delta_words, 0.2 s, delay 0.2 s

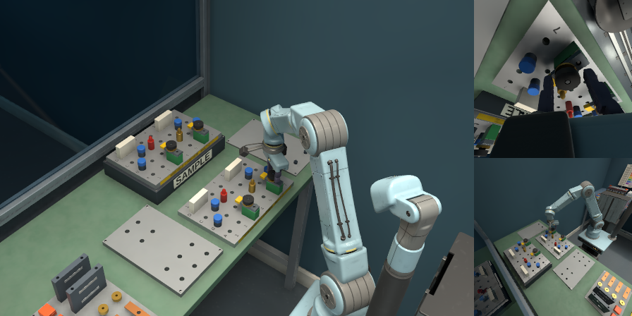R 149 1122 1242, 1 100 0, 38 0 -93, 44. Base. Camera 2070, 2 66 75, 100 -4 0

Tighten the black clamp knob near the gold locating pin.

R left 13 near 14 ccw 54
